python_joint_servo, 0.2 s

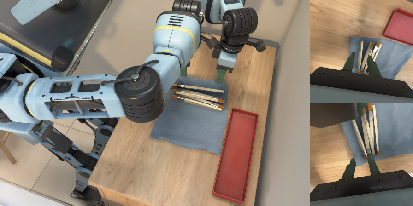R joints 129 -4 -90 85 95 -91 89, 447 103 88, 7 -2 -100, -1 -100 2, 35. L joints 127 22 -91 80 -80 94 58, 562 102 88, -7 -2 -100, -1 -100 2, 36. Torso joints 361. Base. Camera 538 -565 771, -17 58 -79, 96 27 -1
right.servo_j([2.254, -0.071, -1.577, 1.483, 1.659, -1.589, 1.561])
right.gripper.move(0.035)
left.servo_j([2.215, 0.386, -1.583, 1.396, -1.400, 1.644, 1.008])
left.gripper.move(0.036)
torso.move(0.361)
base.move(0.000, 0.000, 0.000)

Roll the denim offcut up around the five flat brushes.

right.servo_j([2.252, -0.073, -1.579, 1.483, 1.656, -1.586, 1.562])
left.servo_j([2.213, 0.392, -1.584, 1.403, -1.402, 1.642, 1.008])
